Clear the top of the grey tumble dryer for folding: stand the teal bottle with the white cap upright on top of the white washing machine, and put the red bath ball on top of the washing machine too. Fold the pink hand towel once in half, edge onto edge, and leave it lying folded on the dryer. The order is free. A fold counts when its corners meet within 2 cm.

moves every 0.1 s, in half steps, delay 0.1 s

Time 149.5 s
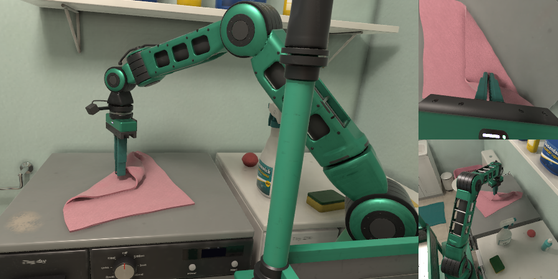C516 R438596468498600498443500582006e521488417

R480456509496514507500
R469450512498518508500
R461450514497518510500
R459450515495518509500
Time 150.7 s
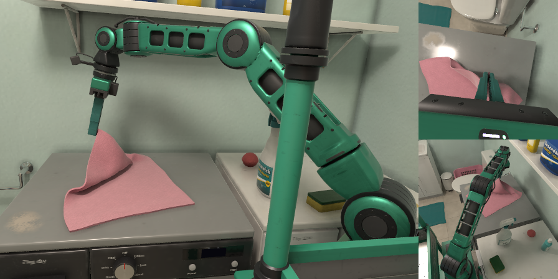C516 R413569479478597496483500599006e520497432

R452488525501530510500
R453498523501526510500
R455502520501524510500
R461506519502522508500
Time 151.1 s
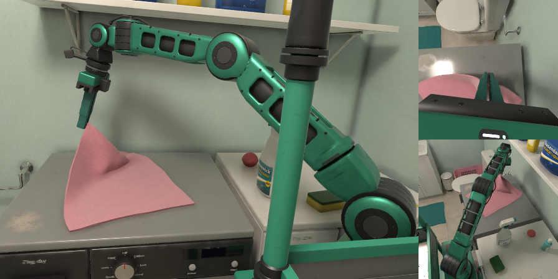C516 R402566485471596501504501600006e515504434

R468504514503518507500
R475506511501514505500
R483506506500510504500
R489504503501508503500
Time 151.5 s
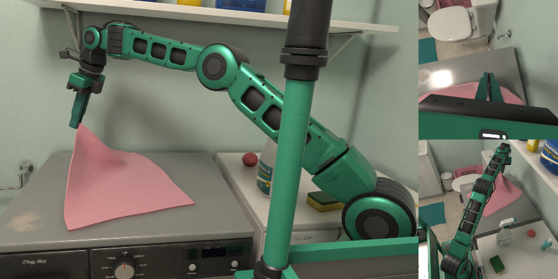C516 R396567489467594505516501599006e509510434

hold
hold
R504500498502500501500
hold
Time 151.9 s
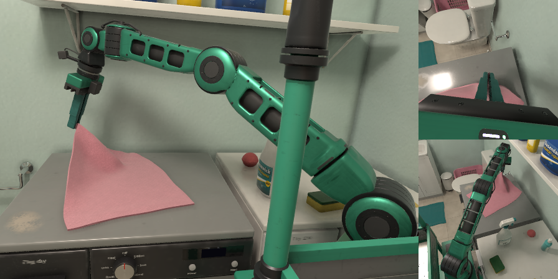C516 R395568489467594506518500598006e508512434

hold
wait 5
R506496494500502500500
R509492493501504503500
R511484493501506503500
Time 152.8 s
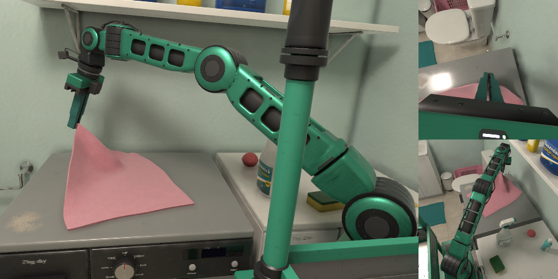C516 R395567489467594506519500598006e509511434

R514480492502510504500
R517476487502512504500
R522468483501514505500
R526466480503518507500
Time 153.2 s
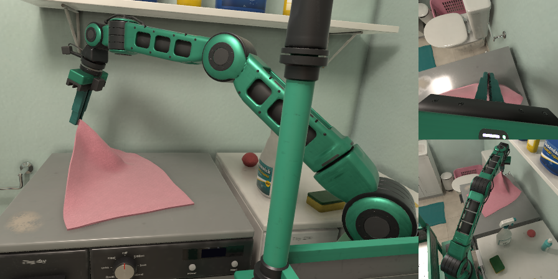C516 R397563488465593509525500597006e513503430

R532460475505522508500
R535460469505524508500
R538464467504524509500
R537470466506524510500
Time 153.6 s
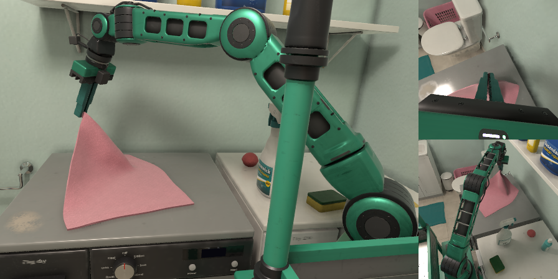C516 R404556484462591517539499592006e523490423

R537476466507524511500
R535478460509522512500
R538480460510520511500
R536482456510518511500
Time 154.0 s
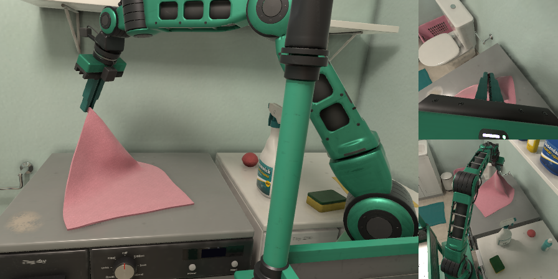C516 R411550477457586528554500584006e534478413

R531486456508518510500
R529488459508516510500
R526490464507514509500
R522492471506512506500
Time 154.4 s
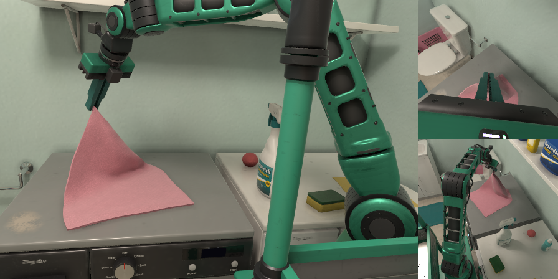C516 R418547469455581539564499577006e544471403

R519496476504510505500
R512498479502506504500
R507500488502504501500
R502502492
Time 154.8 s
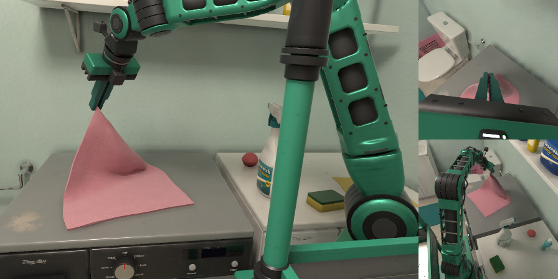C516 R422545464454577544569500572006e549468399

hold
hold
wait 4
R499500497502500501500
hold
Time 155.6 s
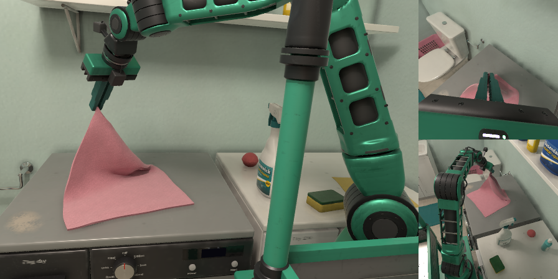C516 R422545463455577545570500571006e548468399

R501502494
R502504492502502501500
R501506487
R501508482502504504500
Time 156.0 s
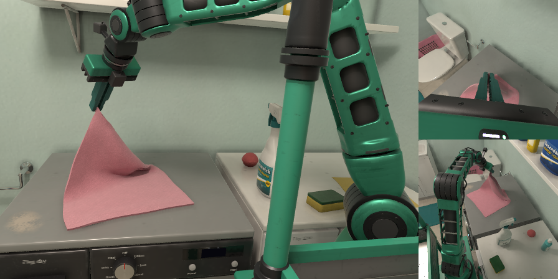C516 R423546463454576546570499571006e549468398

R502512478504506505500
R501514470506506506500
R502518466507506504500
R504520463507508504500
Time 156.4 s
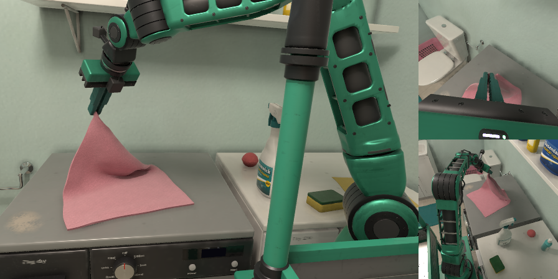C516 R423548459454574549573500569006e549468396

R502524462508508507500
R502524462509508508500
R501526463509508505500
R498526461509508505500
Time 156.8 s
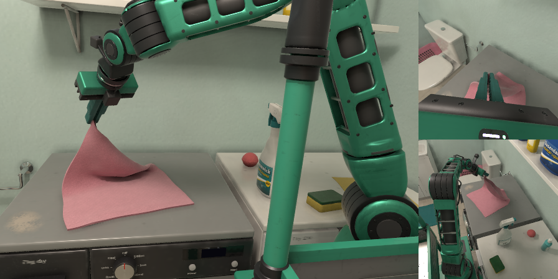C516 R423552451453569555576500565006e548468393

R495526465508508507500
R497526463508508507500
R498528464509508505500
R499526462510508506500
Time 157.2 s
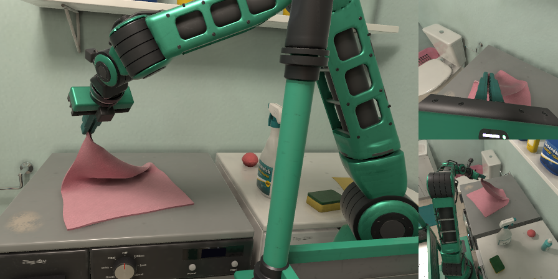C516 R423558444453564562580500560006e543470389

R500526465510506506500
R500526465510506506500
R501526463510506506500
R500526458510504506500
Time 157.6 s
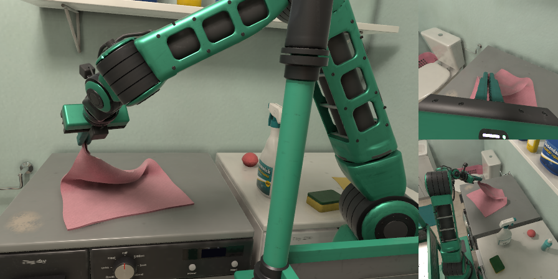C516 R423563437454557568582500557006e537473385

R500522461510504506500
R503522464509504505500
R502518469509504505500
R502516473507504504500
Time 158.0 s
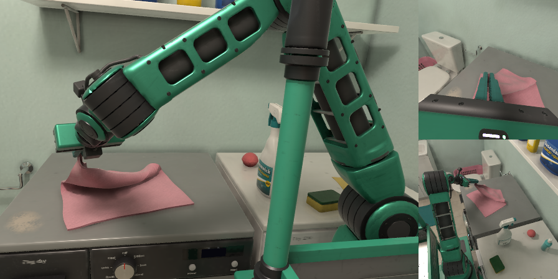C516 R423568430453550573584500554006e531476380

R501514479505504503500
R501510487505502503500
R500506488
hold
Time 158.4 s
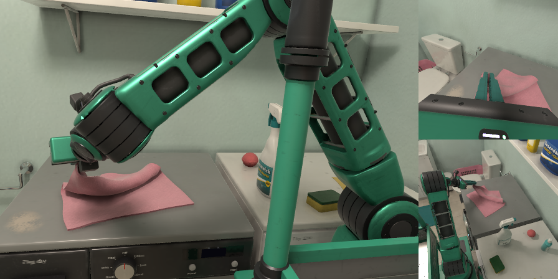C516 R423570426453546576585500552006e527479376

hold
hold
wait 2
R500502500
hold
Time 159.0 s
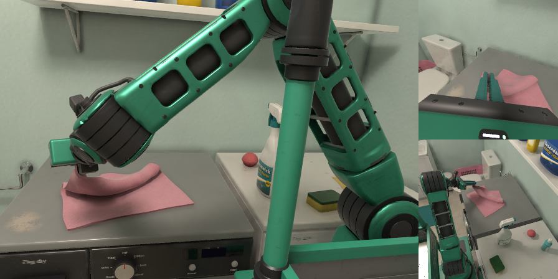C516 R423571425453545576585500552006e526480376

hold
hold
R497498501
R497496505498500499500
R497492512
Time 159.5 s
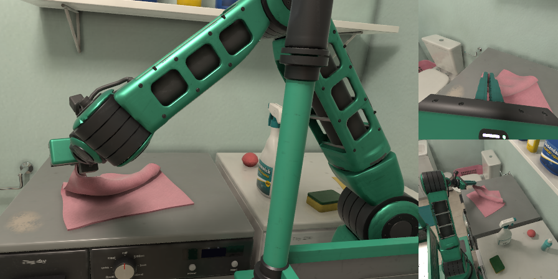C516 R423570426453546576585500552006e526480376

R496490519497498498500
R492486525495498497500
R490482532495498497500
R488482535495498497500
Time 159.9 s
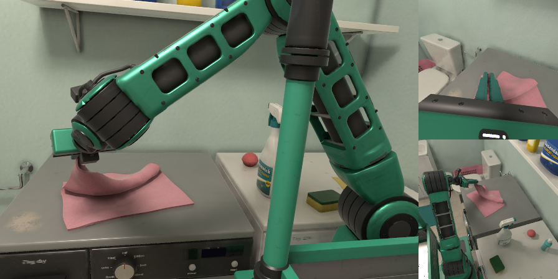C516 R422568430454549574585500553006e529478379

R487482541493498496500
R484484542493496496500
R482484545493496496500
R484486542493496496500
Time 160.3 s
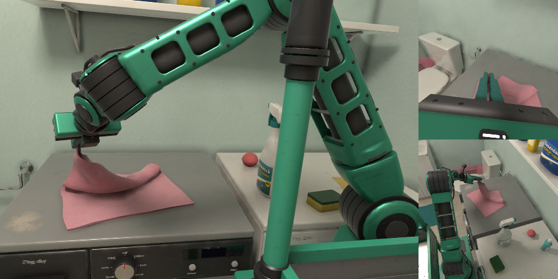C516 R419564440454553571584500555006e531476384

R483486544491496495500
R484488542491496495500
R483490544491496495500
R483492541493496496500
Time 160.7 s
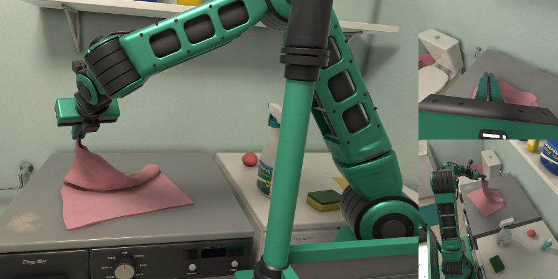C516 R415561449455559567582500557006e533475389

R485496537493496496500
R488498528495496497500
R490496524497496498500
R494500515
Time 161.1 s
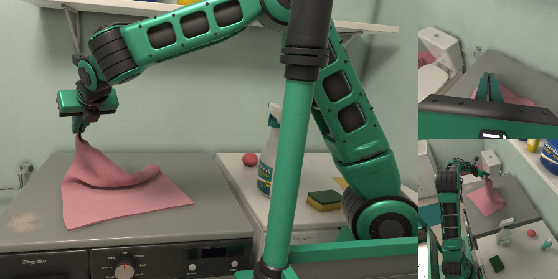C516 R412560457455563563581500559006e533476394

R496500511498498499500
hold
hold
hold
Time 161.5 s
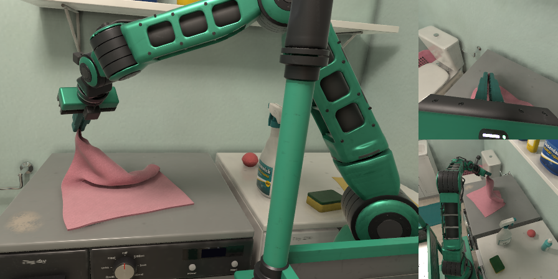C516 R411560459454564561580500560006e532476396

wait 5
R501502494
R503504490502502501500
R505506484503502502500
R508508479503502502500
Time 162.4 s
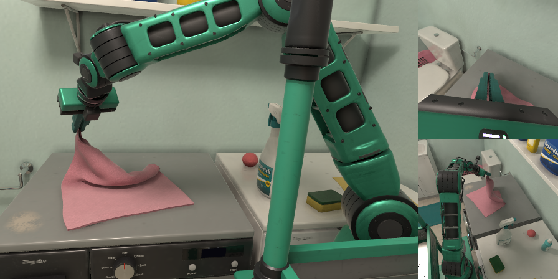C516 R411560458454564562580500559006e533476395

R509510473505502503500
R511512467507502504500
R511516462507504504500
R512518461509504505500
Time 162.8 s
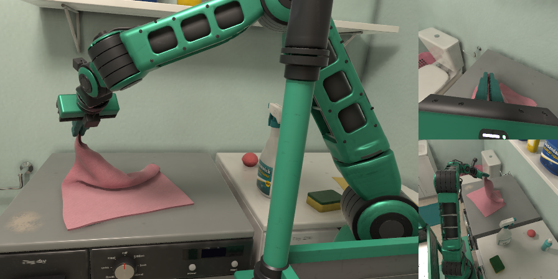C516 R413562453454561565581500558006e533476393

R511520458509504505500
R512520461509504505500
R508522463507504504500
R506524462509504505500
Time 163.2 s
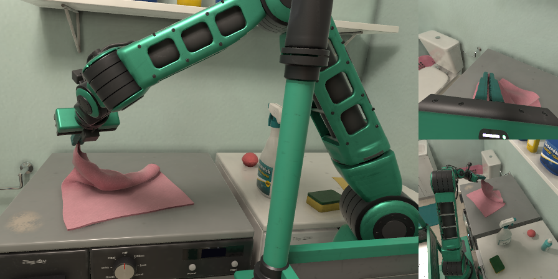C516 R416566446453555569583500556006e530477388

R507524465509504505500
R506526462509502505500
R507528465509502505500
R505528464509502505500
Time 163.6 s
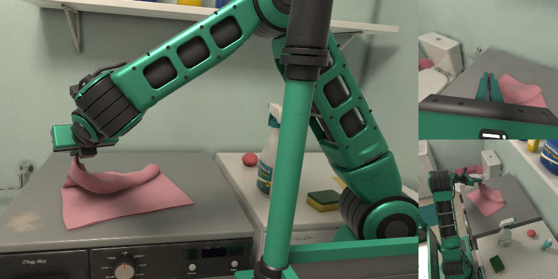C516 R417571438453549573584500554006e526479384

R507530465510504503500
R508528467509504505500
R506532466507502504500
R505532468507502504500
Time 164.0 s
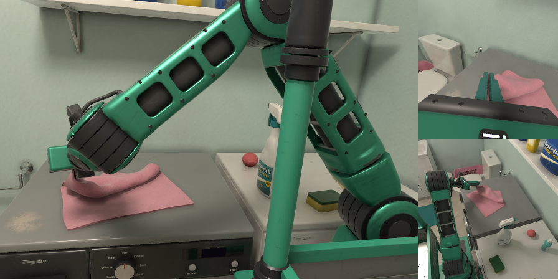C516 R419577431453543577585500553006e520484378

R503530467510500503500
R504526470509500505500
R504522474507500504500
R503520479505500503500
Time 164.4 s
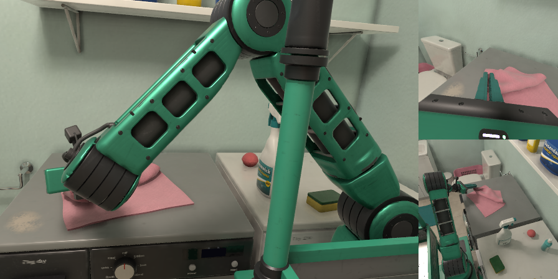C516 R420583425451537579585500552006e515489372

R504512486
R502510489502500501500
R501506494
hold
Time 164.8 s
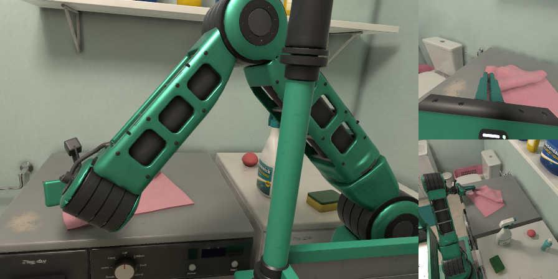C516 R420586422451535580585500552006e512492370

hold
R501500498
hold
R501502494502500501500e497504501
R499506490e494508490
R499512486503500502500e490512485
